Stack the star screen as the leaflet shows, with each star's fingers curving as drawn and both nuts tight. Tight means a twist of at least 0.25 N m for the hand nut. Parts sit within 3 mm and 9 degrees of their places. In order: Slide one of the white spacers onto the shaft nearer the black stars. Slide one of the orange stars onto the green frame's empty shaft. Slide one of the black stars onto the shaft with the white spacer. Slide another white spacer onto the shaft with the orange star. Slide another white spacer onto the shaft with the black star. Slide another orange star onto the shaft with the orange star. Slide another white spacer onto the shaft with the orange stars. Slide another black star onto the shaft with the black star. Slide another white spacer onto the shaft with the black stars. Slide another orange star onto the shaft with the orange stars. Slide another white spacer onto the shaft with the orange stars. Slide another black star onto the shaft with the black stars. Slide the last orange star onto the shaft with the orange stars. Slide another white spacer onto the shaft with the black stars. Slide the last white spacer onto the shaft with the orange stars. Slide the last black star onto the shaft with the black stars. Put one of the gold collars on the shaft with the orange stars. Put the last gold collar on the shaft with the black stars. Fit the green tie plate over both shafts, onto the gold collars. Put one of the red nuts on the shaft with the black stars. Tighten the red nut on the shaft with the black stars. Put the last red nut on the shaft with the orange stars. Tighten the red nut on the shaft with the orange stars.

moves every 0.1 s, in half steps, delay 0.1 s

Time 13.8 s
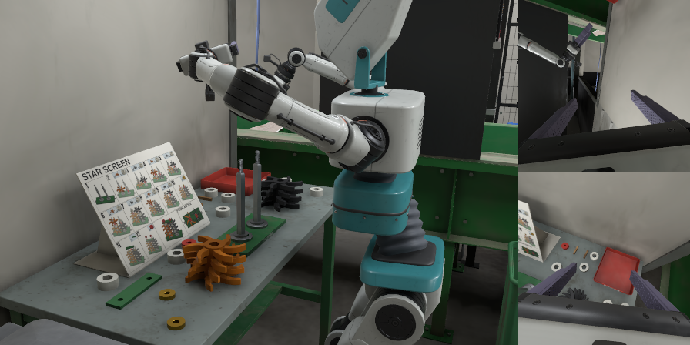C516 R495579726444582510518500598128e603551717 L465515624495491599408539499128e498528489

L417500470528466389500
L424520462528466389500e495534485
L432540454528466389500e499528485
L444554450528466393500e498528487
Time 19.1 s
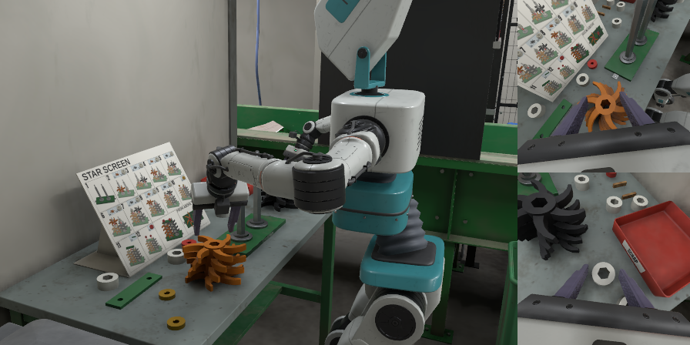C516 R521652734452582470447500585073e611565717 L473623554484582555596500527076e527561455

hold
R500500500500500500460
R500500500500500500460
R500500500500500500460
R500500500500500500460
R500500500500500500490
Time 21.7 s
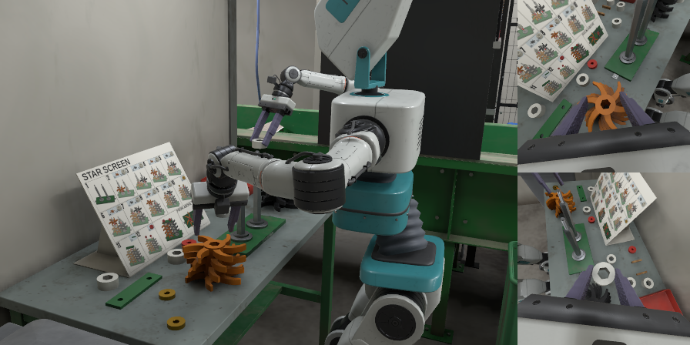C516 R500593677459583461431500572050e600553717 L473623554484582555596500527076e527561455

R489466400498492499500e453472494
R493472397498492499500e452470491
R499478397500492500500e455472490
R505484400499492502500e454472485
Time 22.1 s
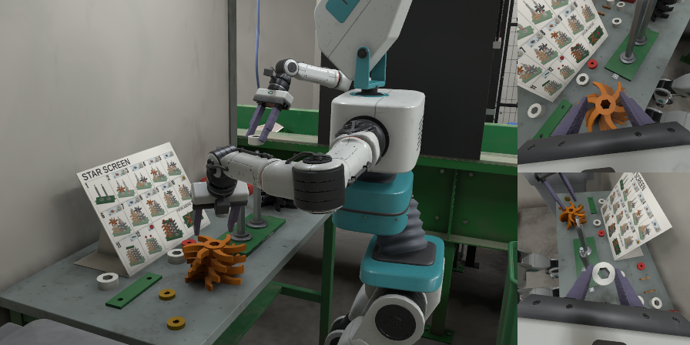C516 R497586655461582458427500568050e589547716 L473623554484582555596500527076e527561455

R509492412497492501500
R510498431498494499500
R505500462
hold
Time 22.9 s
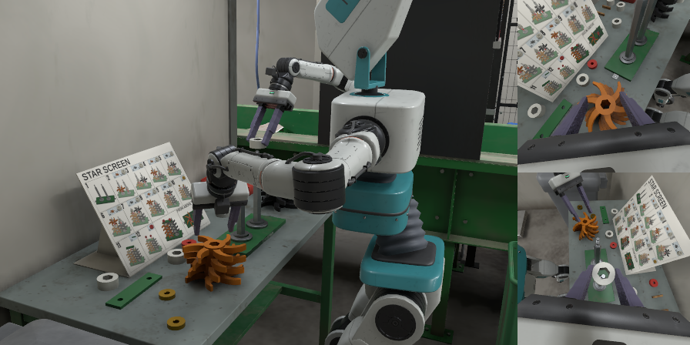C516 R499584634464582456423500564050e579542713 L473623554484582555596500527076e527561455

R499522502 L500520500
R497540503 L500534500
R497552501 L502534501
R500554500 L500528500
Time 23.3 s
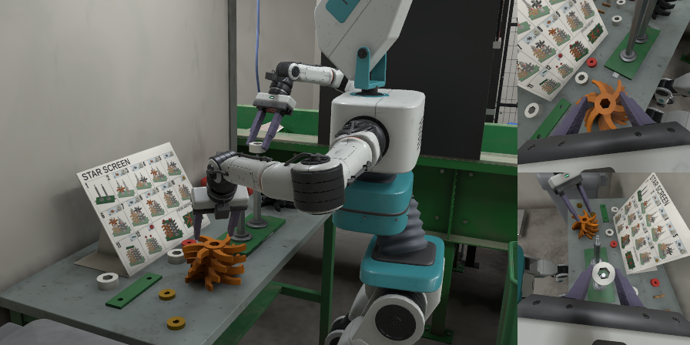C516 R499589634464582456423500564050e579544713 L473627554484582555596500527076e527562456

R500542500e503510503 L500520500
R499528502 L500512500
R500524500 L500506500
R500534500
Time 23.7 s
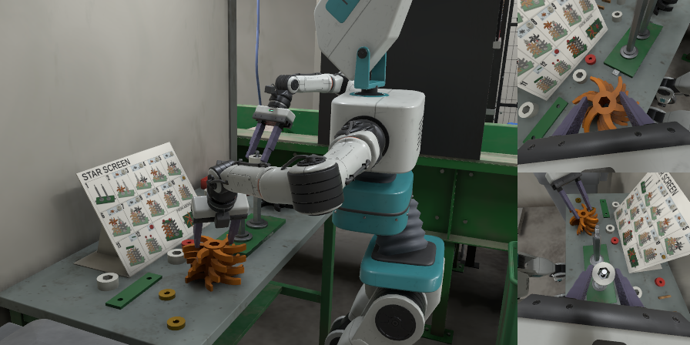C516 R499598634464582456423500564050e579547714 L473631554484582555596500527076e526562456

R500558500
R500582500
R500592500e495528502
R500592500
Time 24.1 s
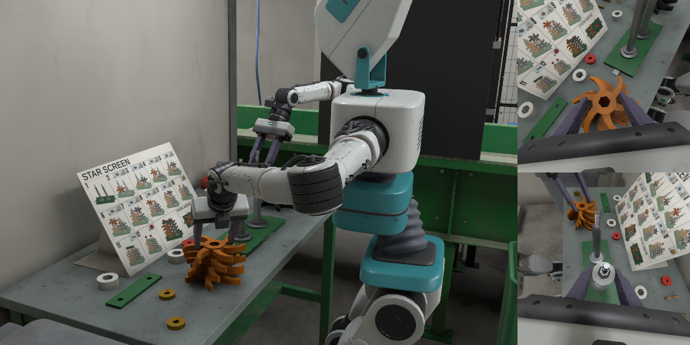C516 R499611634464582456423500564050e579552715 L473632554484582555596500527076e526562456

R500592500
R500592500
R500592500
R500586500
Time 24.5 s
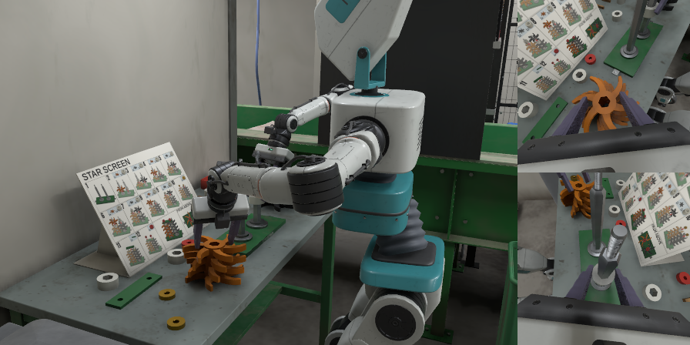C516 R499632634464582456423500564050e577560714 L473632554484582555596500527076e526562456

R500558500e489520496
R500526500e492504497
R500508500
hold
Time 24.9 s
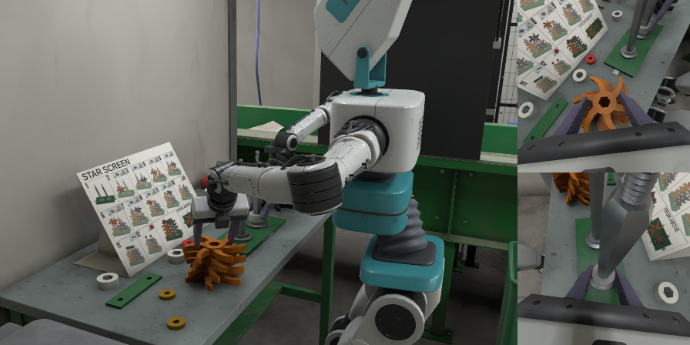C516 R499645634463582456423500564050e574565714 L473632554484582555596500527076e526562456

hold
R500502500500498500526 L500500500500500500460
L500500500500500500460
L500500500500500500460
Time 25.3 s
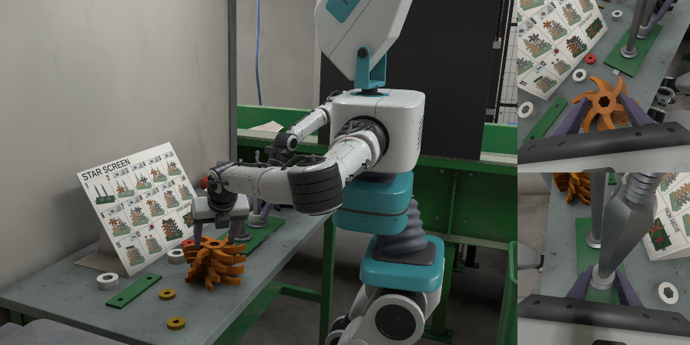C516 R499645634464582456423500563050e574565714 L473632554484582555596500527074e526562456

L500500500500500500460
L498500499500500500490
L498500499500500500490
R500500500 L498500499500500500490
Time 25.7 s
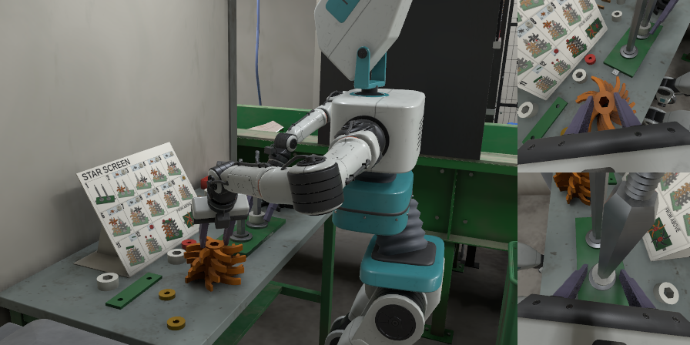C516 R499645634464582456423500563076e574565714 L473632554484582556596500527049e526562456

L500500500500500500490
R503486503500498500500 L501486503
R507462509500492500500 L502460507500504500500
R515444523500484500500 L505432517500510500500
R525434537500474500500 L509416527500518500500
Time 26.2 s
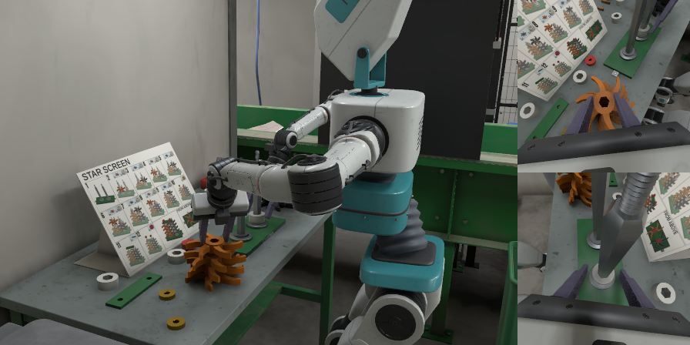C516 R499641635465582455421500561076e576563714 L473628554485582556596500526049e526562456

R529432549500466500500 L510410536500522500500
R533436557500464500500 L511412545500522500500
R532444565500464500500 L514416550500524500500
R532452571499464497500 L516418555502524501500
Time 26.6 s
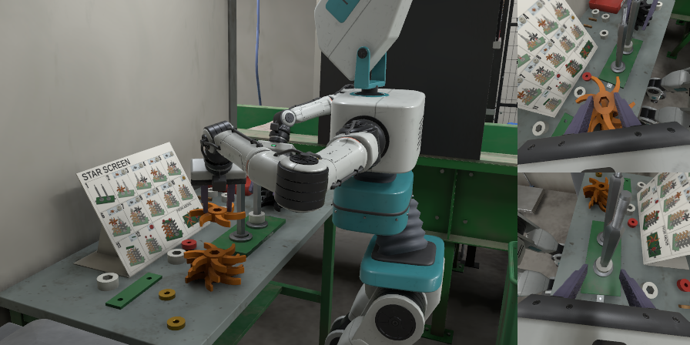C516 R506627646476582448409499542076e587560717 L475609562493582557599500511049e519562460

R531462577499464497500e509498499 L515420559502522501500e437484545
R530472581500466500500e513492500 L516424561500522500500e435480555
R531484586500466500500e504492499 L518430566500522500500e435478561
R529492589501464498500 L521434571502522501500e439476567
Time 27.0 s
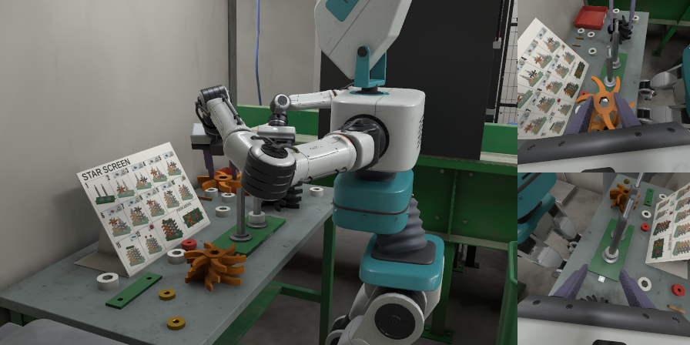C516 R512618662490582443401500516076e592558717 L479591574503582557600500493049e504559470

R527502589501464498500 L521440576503522499500
R527516589503466499500 L522452580501522498500
R525526577503468499500 L524470587500522500500
R520532561503472499500 L524490592502522501500
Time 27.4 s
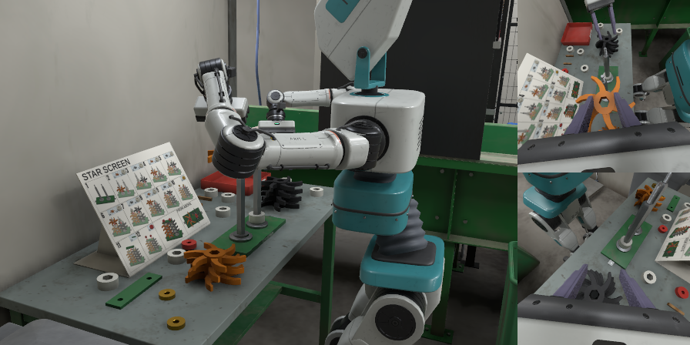C516 R519618682506582443401500489076e590559717 L484578591514582555597499476049e491554487

R513528541503482499500 L524510581502520501500e470496572
R506514517 L517526564502518501500e480502554
L511526540502512501500
R500502500
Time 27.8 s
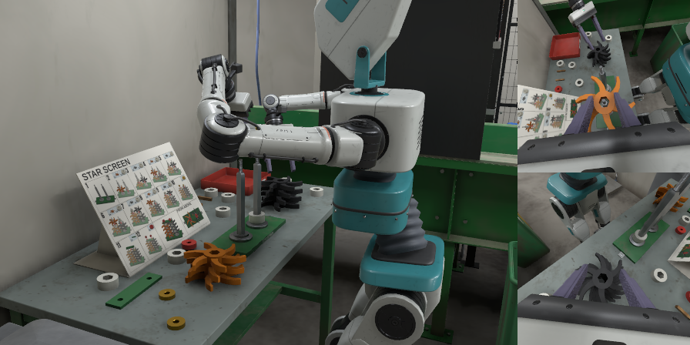C516 R522623691514582444403500475076e586560717 L489579609523582552592500461049e483552504

R500500500500500500500 L501500503
R500500500
L500500500
R497508501 L498512499
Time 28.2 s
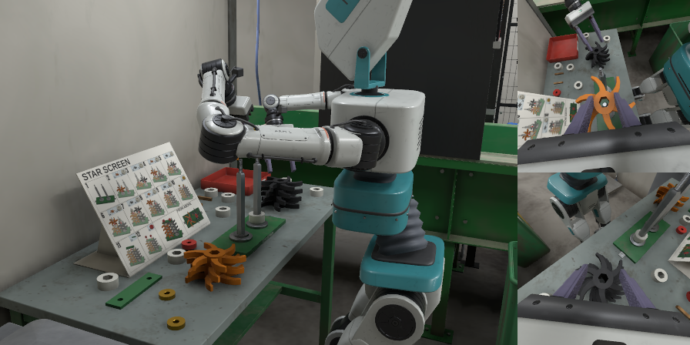C516 R522623691514582444403500475076e586561717 L489581611523582552591500459049e482553506

R494520504 L498530499
R494532504500498500500 L498546499
R497536501 L497554501
R500532500e498504499 L500548500
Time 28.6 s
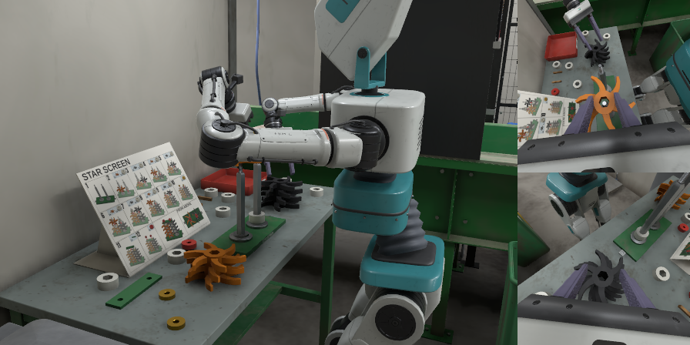C516 R521627692515582445403500475076e584562716 L489587611523582552591500459049e482556505

R500520500e498500499 L501534498
R497510501e498500499 L500526500500498500490
L500528500500500500490
R500500500 L500544500500500500490
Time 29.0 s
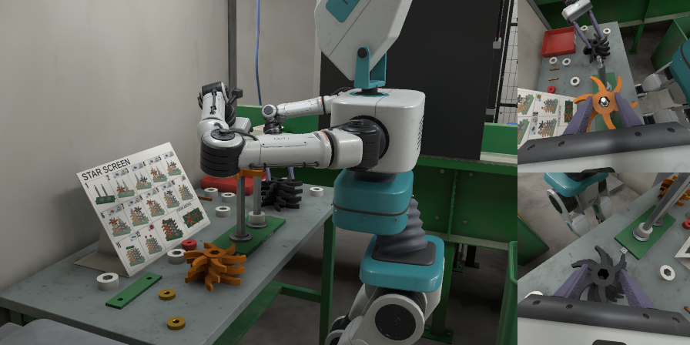C516 R521632692515582445403500474076e583563716 L489596611523582553591500460052e483560504

L500570500500500500490e503526491
L498588499
L498592499
L500592500
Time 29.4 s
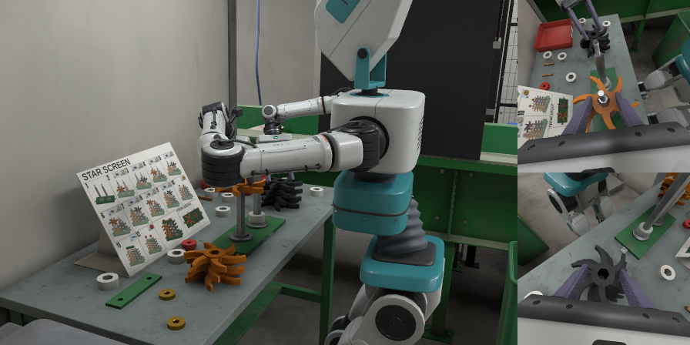C516 R521632692515582445403500474076e584563716 L489610611524582552591500459054e483566502

L500592500
L500592500e507536498
L500592500e506532500
L498574499
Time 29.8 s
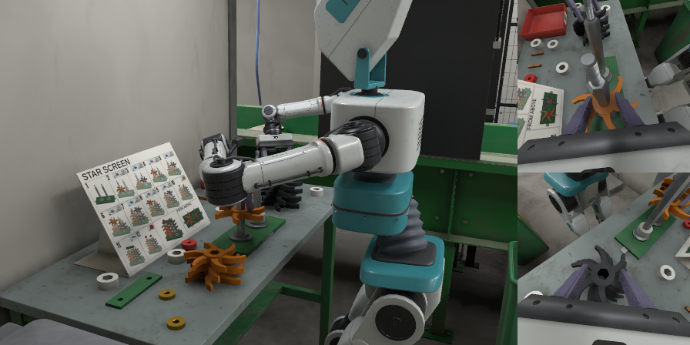C516 R521632692515582445403500474076e584563716 L489631611524582552591500459055e485576502

L499540497
L501514498
L500504500
hold
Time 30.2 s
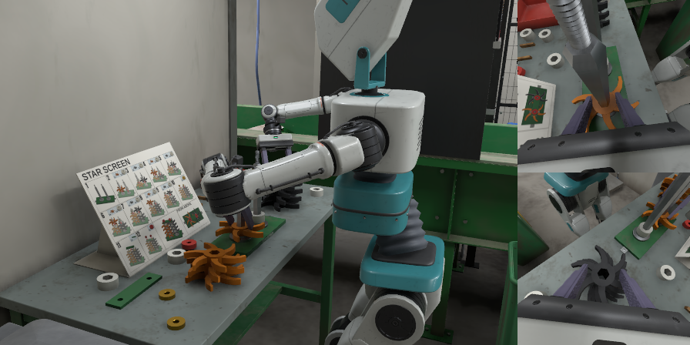C516 R521632692515582445403500474076e584563716 L489642611523582553591500459055e486580502

hold
R500500500500500500460 L500502500500500500519
R500500500500500500460
R500500500500500500460
R500500500500500500460
R500500500500500500460
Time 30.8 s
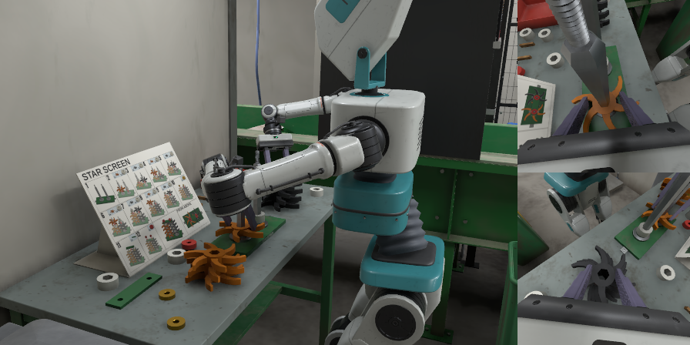C516 R521632692515582445403500474054e584563716 L489642611523582553591500459074e486580502

R500500500500500500490
R499486497500502500490 L495490492500496500500
R498460493500506500490 L487474478500490500500
R495432485500510500490 L469464461500482500500
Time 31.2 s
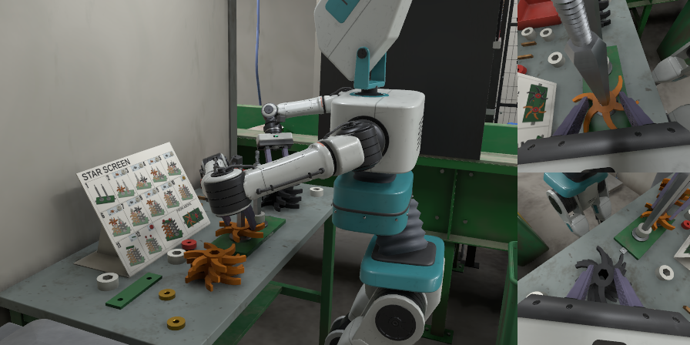C516 R521630691514582444403500476049e584563716 L488641610522582553592500461074e486580501

R491414473500516500500 L447470440500472500500
R484408462500520500500e516472502 L431478432500466500500
R482410455498522499500e513470500 L420484435500464500500
R482414451498520499500e509474499 L413490441500466500500
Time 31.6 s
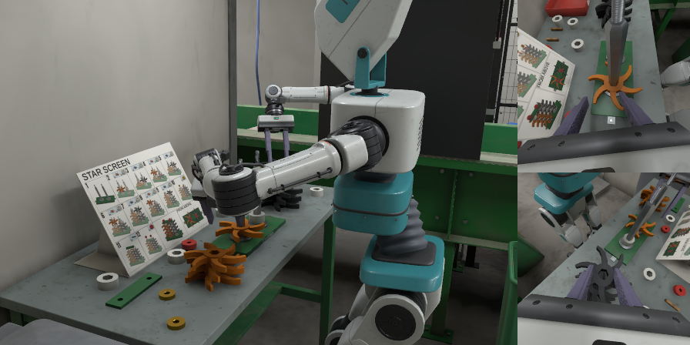C516 R518611685506582444401500489049e588558717 L475635597510582557599500483074e491575489

R479418446498520499500e501478498 L409496446500466500500
R477422441498522499500e499476497 L408504449500464500500
R476426438498522499500 L410516450500462500500
R475428434500522500500 L420526456500466500500
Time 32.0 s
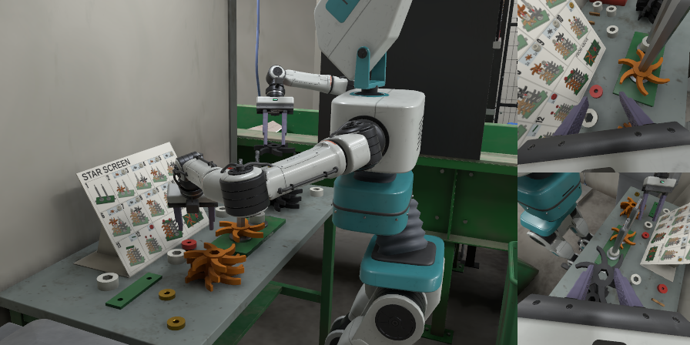C516 R513593672497582443400500505048e589552717 L455635585494582558599500510074e495573481

R475434429500520500500 L436534464499472502500
R472442424497520501500 L460530477497482501500
R470452419497522501500e474470489 L484514490500492500500
R467470416500522500500e471470487
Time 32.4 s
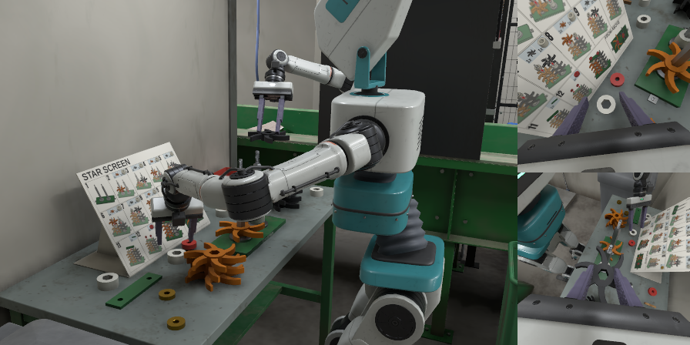C516 R507579656488582444402500522049e585546715 L443641578484582555596500528074e497574480

R466490411500522500500e465474485
R470510419497520501500e469482486
R476526438497516501500e476494491
R485526460497510501500e485498495
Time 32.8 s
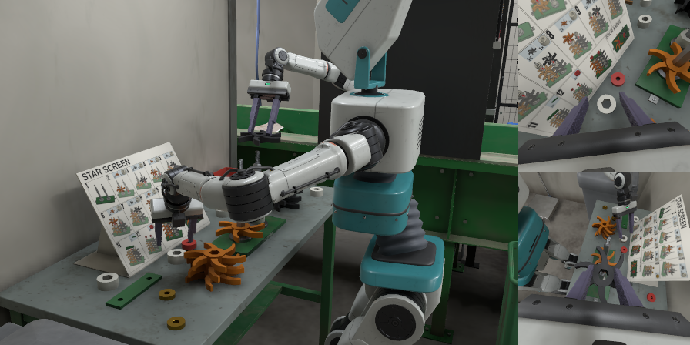C516 R501579638479582447407500537049e578540712 L443641578484582555596500528074e497575480

R493514485500506500500
R498502499500502500500
hold
hold
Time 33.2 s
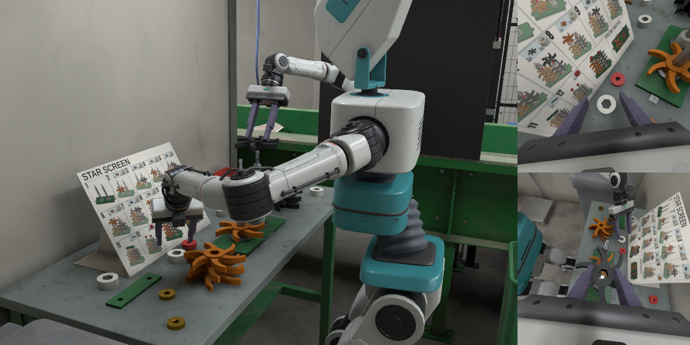C516 R499581634477582448408500540049e576540711 L443641578484582555596500528074e497575480

R502500501
R502504501 L500504500
R500520500 L501524503500498500500
R498538499 L505546504498496499500e498508506
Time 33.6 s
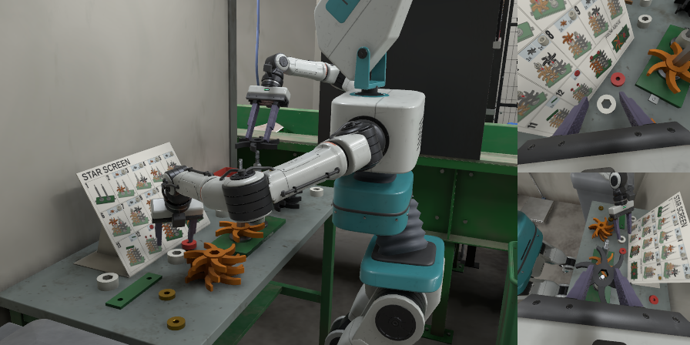C516 R499582634477582447408500540049e576540711 L443642578484582556596500528074e497575480

R497550501 L504548501
R499552502 L500536500
R502542501 L501526498
R502528501500500500490 L500516500
